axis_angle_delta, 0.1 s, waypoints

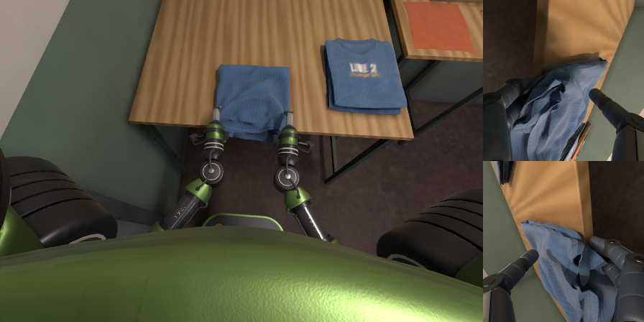R 489 -117 38, 82 1 -57, -57 10 -82, 70, tips 0 -43 145, 12 44 147, -12 44 147. L 490 108 38, 82 -1 -57, 57 10 81, 71, tips 0 44 146, 12 -43 147, -12 -44 147. Base. Camera 86 4 727, 35 3 -94, 7 -100 0

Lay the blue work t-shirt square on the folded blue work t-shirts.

right position: -0.5 0.1 -0.5; rotation: -0.11 0.99 -0.06 0.4; gripper: 4.9; thumb: 0.0 0.9 0.0; index: 0.0 -1.2 0.0; middle: 0.0 -1.2 0.0
left position: -0.6 0.0 -0.5; rotation: -0.09 0.84 -0.54 0.1; gripper: 5.1; thumb: 0.0 -1.1 0.0; index: 0.0 1.0 0.0; middle: 0.0 1.0 0.0
base: 0.0 0.0 0.0
